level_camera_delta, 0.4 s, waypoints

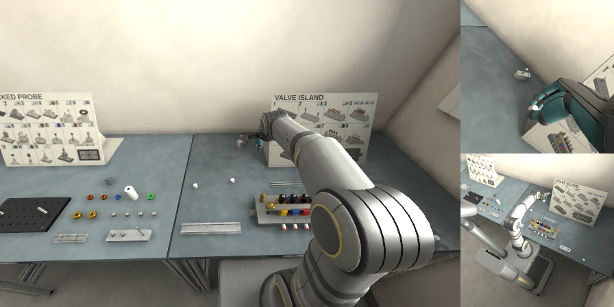R 112 443 495, 0 100 1, 4 -1 100, 8, tips 13 29 104, 18 48 105, 3 50 105. Base. Camera 550, 0 69 72, 100 0 0

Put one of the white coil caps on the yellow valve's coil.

R583490430499492500492t500507498i499496499m500497499 B498500500
